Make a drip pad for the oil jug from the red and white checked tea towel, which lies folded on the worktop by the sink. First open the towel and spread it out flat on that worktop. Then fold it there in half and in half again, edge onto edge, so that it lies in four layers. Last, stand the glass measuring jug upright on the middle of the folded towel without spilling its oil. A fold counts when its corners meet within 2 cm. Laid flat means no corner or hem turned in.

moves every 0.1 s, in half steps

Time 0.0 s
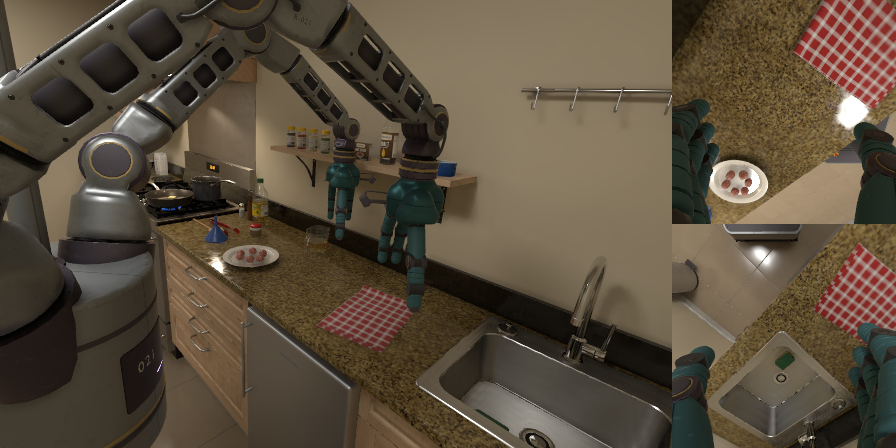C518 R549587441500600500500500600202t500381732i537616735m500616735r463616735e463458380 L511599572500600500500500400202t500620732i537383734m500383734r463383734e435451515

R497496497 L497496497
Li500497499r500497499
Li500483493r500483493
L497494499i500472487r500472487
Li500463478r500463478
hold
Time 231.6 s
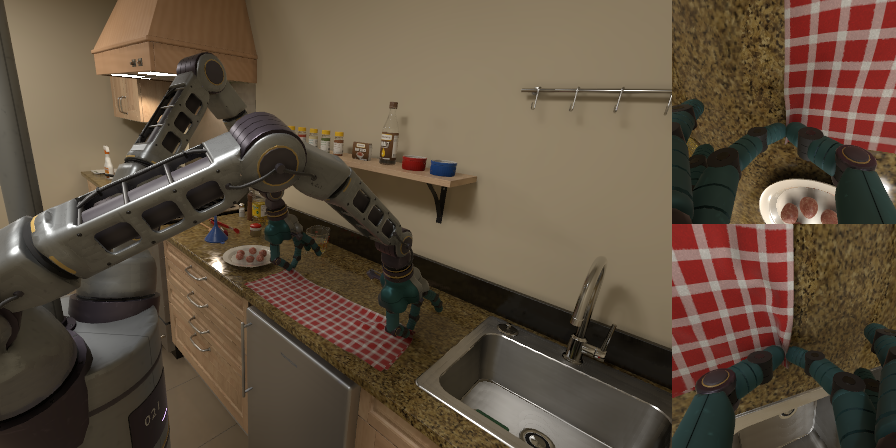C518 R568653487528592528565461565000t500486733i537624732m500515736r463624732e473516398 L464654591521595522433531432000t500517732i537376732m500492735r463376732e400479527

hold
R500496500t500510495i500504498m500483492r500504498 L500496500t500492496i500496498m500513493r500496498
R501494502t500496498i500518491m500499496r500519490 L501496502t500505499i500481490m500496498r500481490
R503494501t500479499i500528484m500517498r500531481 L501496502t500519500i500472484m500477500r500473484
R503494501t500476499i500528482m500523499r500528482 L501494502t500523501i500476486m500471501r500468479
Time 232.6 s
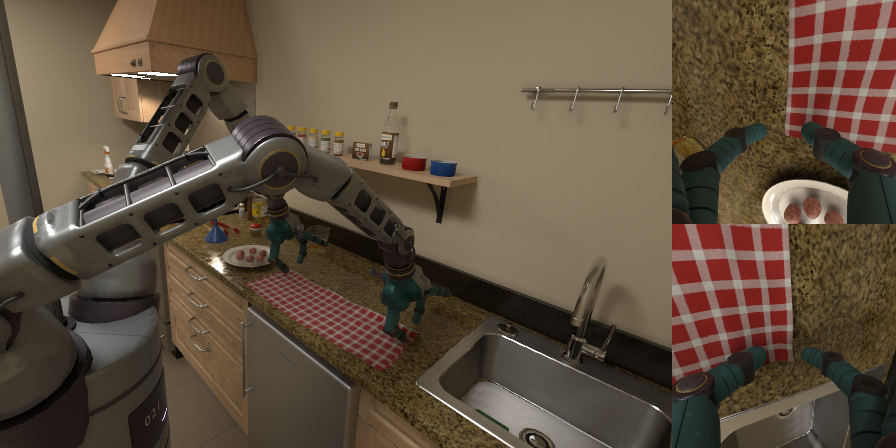C518 R570653488527592528565461565050t500460732i537664707m500538734r463665706e473517399 L465653592521595522433531432050t500540732i537336707m500462734r463336707e400479527

R501496502
R503496501 L500496500
R503496501 L500496500r500497497
R503496501 L503494501
R501494502t500499501
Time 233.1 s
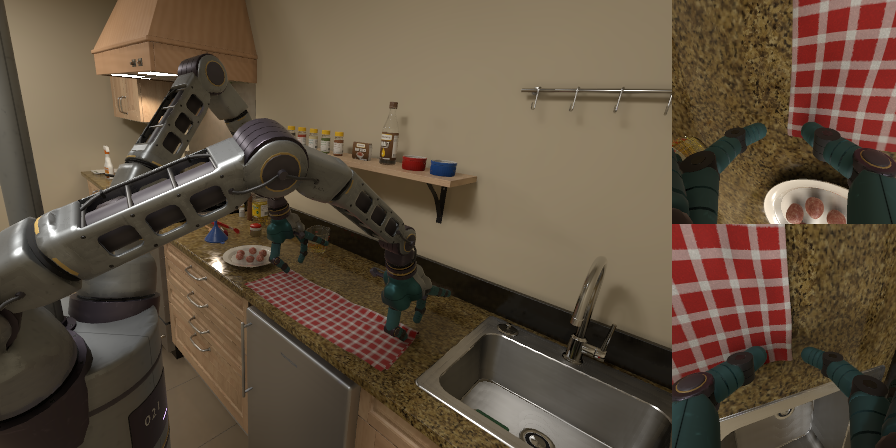C518 R571653489527592528565461565050t500460732i537664707m500538734r463664707e473518400 L465653593521595522433531432050t500540732i537336707m500462734r463339709e400479527

hold
R500496500
R499496498
hold
hold
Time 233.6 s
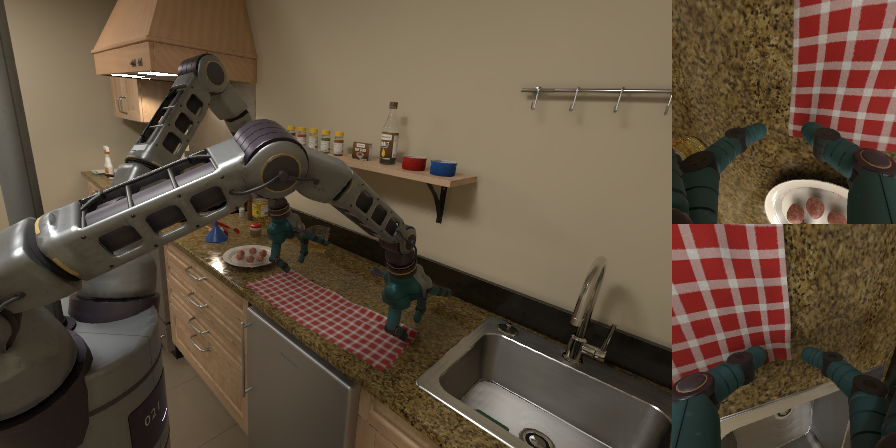C518 R571652489527592528565461565051t500459732i537664707m500538734r463664707e473518400 L466653593521595522433531432050t500540732i537336707m500462734r463339709e400479527

hold
R503476503500500500500
R510460511
R522460524t500500499
R528482530t500501499
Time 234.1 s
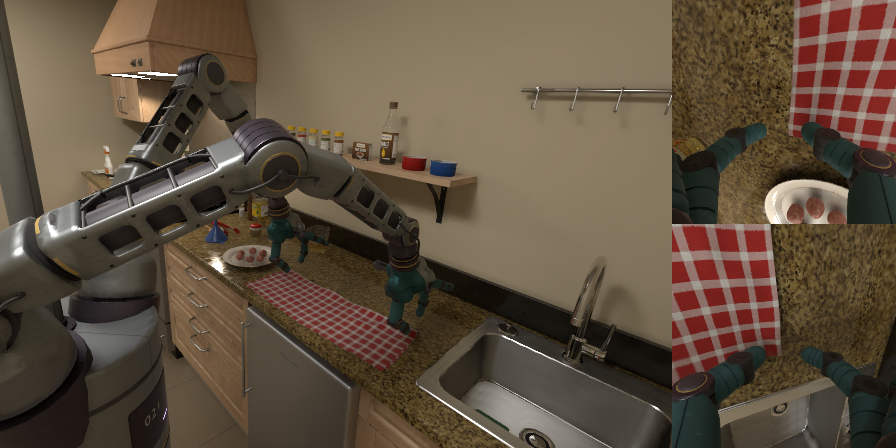C518 R573647492527592528565461565051t500459732i537664706m500538734r463664707e473519401 L466653593521595522433531432050t500540732i537336707m500462734r463339709e400479527

R532504535
R529516532 L500496500
R517522517
R504524505
R499514498
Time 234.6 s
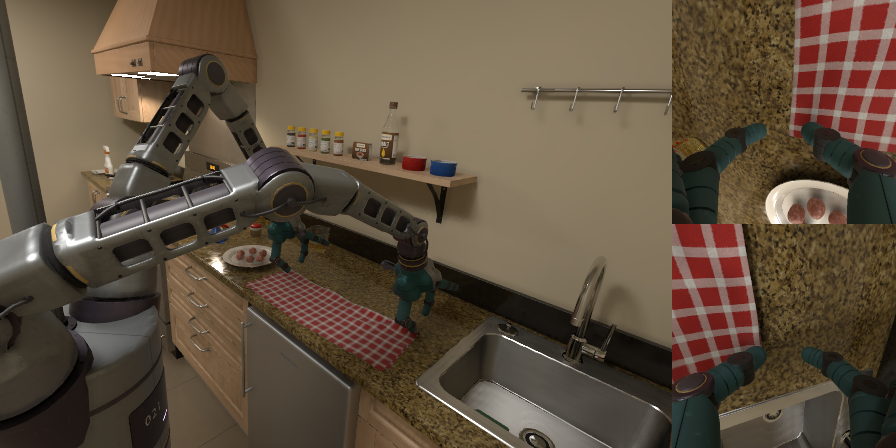C518 R579651498526593527565462566050t500460732i537664706m500538734r463664707e476531407 L466653593521595522433531432050t500540732i537336707m500462734r463339709e400479527

hold
Rt500499501
hold
R497498499
Rt500499501
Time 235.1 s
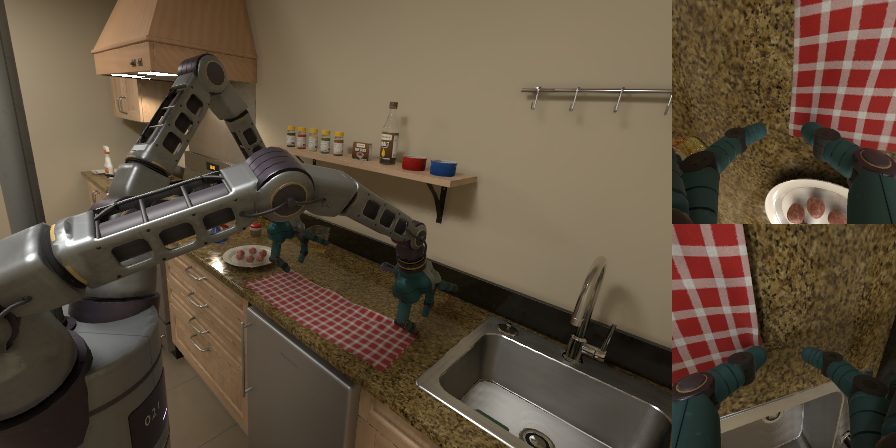C518 R579652498527592528565461566050t500460732i537664706m500538734r463664707e476531407 L466653593521595522433531432050t500540732i537336707m500462734r463339709e400479527

R500500500
R505500507
R511500513
R514498516t500499500
R514498514
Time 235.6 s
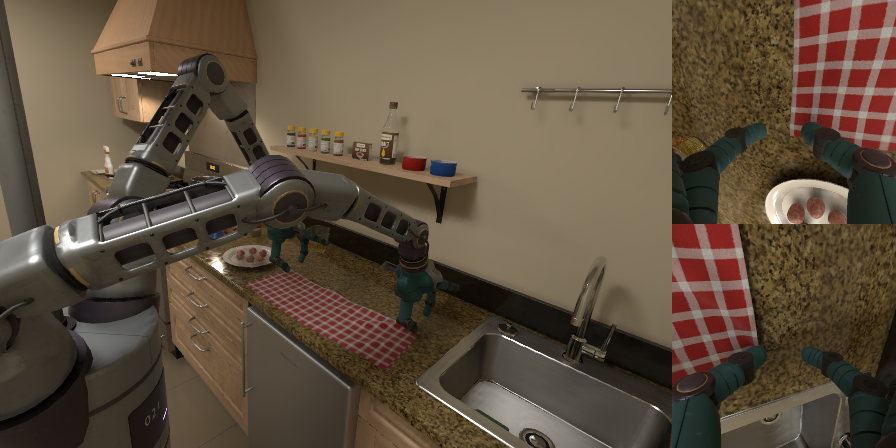C518 R581652500527592527565462566050t500460732i537664706m500538734r463664707e477535409 L466653593521595522433531432050t500540732i537336707m500462734r463339709e400479527

R514498514
R510496511
hold
hold
R499498496
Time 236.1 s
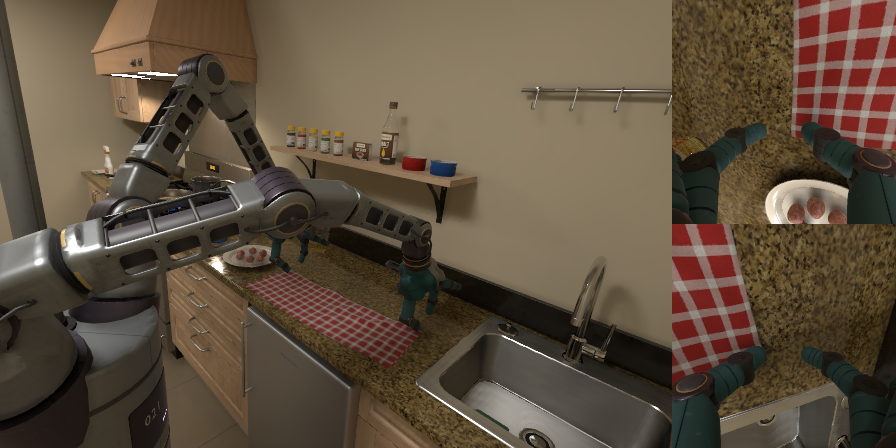C518 R584652503527592527565462566051t500459732i537664706m500538734r463664707e477540411 L466653593521595522433531432050t500540732i537336707m500462734r463339709e400479527

hold
R497490497t500496500m500503500 L499490496t500503500m500498500
R490458491 L500458496m500497500
R479424482499498498500 L505424492500498500500
R459418470495482498500t500499500 L517420481496482500500e486474469
